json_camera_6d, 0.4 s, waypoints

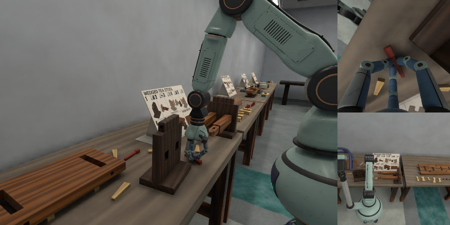R 109 189 807, -4 97 25, -95 -12 29, 7, tips 0 -10 144, 13 8 146, -9 3 143. Base. Camera 399, 4 -97 -25
{"arm": {"position": [0.109, 0.189, 0.807], "rotation": [-0.313, 0.224, -0.923, -0.949, -0.115, 0.294], "gripper": 0.007, "thumb": [0.000, -0.010, 0.144], "index": [0.013, 0.008, 0.146], "middle": [-0.009, 0.003, 0.143]}, "base": [0.000, 0.000, 0.000]}

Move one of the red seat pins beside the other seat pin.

{"arm": {"position": [0.110, 0.152, 0.798], "rotation": [-0.313, 0.224, -0.923, -0.949, -0.115, 0.294], "gripper": 0.000, "thumb": [0.000, -0.007, 0.142], "index": [0.004, 0.000, 0.140], "middle": [-0.004, 0.006, 0.142]}, "base": [0.000, 0.000, 0.000]}
